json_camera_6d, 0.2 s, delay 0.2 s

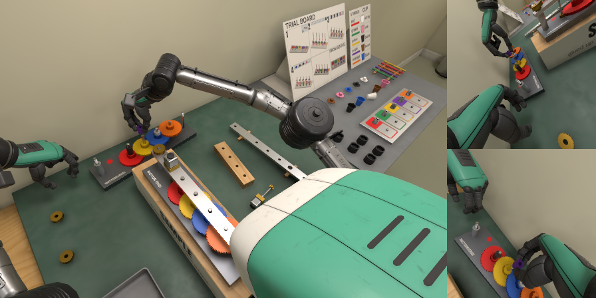R -234 -62 705, -6 70 71, -88 -37 30, 10, tips 15 34 124, 24 60 126, 6 57 125, -10 43 58, -22 41 53. L -407 73 627, -8 66 75, -60 57 -57, 33, tips 15 -22 125, 24 -70 125, 7 -71 126, -10 -40 66, -21 -39 59. Base. Camera 621, 8 -66 -75
{"right": {"position": [-0.234, -0.062, 0.705], "rotation": [-0.475, 0.607, -0.637, -0.878, -0.373, 0.300], "gripper": 0.010, "thumb": [0.015, 0.034, 0.124], "index": [0.024, 0.060, 0.126], "middle": [0.006, 0.057, 0.125], "ring": [-0.010, 0.043, 0.058], "little": [-0.022, 0.041, 0.053]}, "left": {"position": [-0.407, 0.073, 0.627], "rotation": [0.798, 0.493, -0.348, -0.598, 0.568, -0.566], "gripper": 0.033, "thumb": [0.015, -0.022, 0.125], "index": [0.024, -0.070, 0.125], "middle": [0.007, -0.071, 0.126], "ring": [-0.010, -0.040, 0.066], "little": [-0.021, -0.039, 0.059]}, "base": [0.000, 0.000, 0.000]}

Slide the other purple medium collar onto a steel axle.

{"right": {"position": [-0.235, -0.056, 0.712], "rotation": [-0.475, 0.607, -0.637, -0.878, -0.373, 0.299], "gripper": 0.000, "thumb": [0.016, 0.040, 0.122], "index": [0.023, 0.056, 0.125], "middle": [0.006, 0.055, 0.124], "ring": [-0.010, 0.043, 0.058], "little": [-0.022, 0.041, 0.053]}, "left": {"position": [-0.407, 0.073, 0.627], "rotation": [0.798, 0.493, -0.348, -0.598, 0.568, -0.566], "gripper": 0.033, "thumb": [0.015, -0.022, 0.125], "index": [0.024, -0.070, 0.125], "middle": [0.007, -0.071, 0.126], "ring": [-0.010, -0.040, 0.066], "little": [-0.021, -0.039, 0.059]}, "base": [0.000, 0.000, 0.000]}
